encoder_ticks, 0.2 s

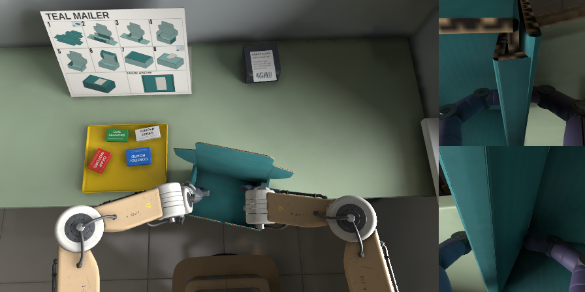R joints 95 0 -115 88 -73 -18 101, 455 -120 837, 37 -14 -92, 22 97 -7, 31, tips 0 -28 130, 0 19 129. L joints 95 11 -115 91 -56 -15 66, 469 99 832, 33 -11 -94, 23 97 -3, 4, tips 0 14 132, 0 -7 127. Torso joints 483. Base. Camera 264 19 1930, 30 -1 -96, -4 -100 0
3133,2051,745,3050,1212,1847,3193,31,0,-28,130,0,19,129,3131,2169,741,3081,1414,1878,2801,4,0,14,132,0,-7,127,483,0,0,2048

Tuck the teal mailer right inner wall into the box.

3148,1984,691,2956,1217,1951,3158,34,0,-25,130,0,26,131,3133,2169,743,3083,1410,1880,2805,0,0,-5,119,0,15,109,480,0,0,2048
